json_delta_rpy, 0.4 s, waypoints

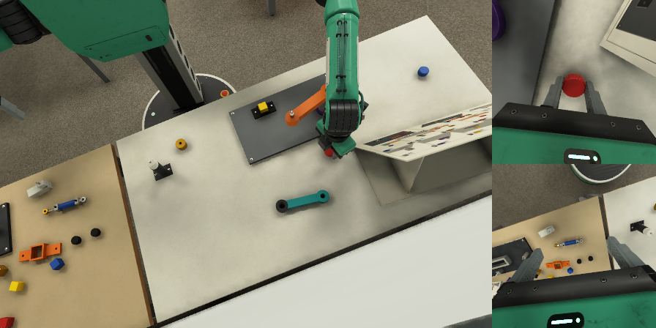R 399 -291 320, 0 0 -100, 0 100 0, 110. L 590 518 23, 0 0 -100, 95 31 -1, 36. Camera 899 310 891, -36 -5 -93, 23 96 -14

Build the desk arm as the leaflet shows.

{"right": {"position": {"x": -0.1, "y": 0.0, "z": 0.0}}, "left": {"position": {"x": -2.1, "y": -0.1, "z": 128.0}, "rotation": {"roll": 0.0, "pitch": 0.0, "yaw": 18.2}, "grip": 0.24}}
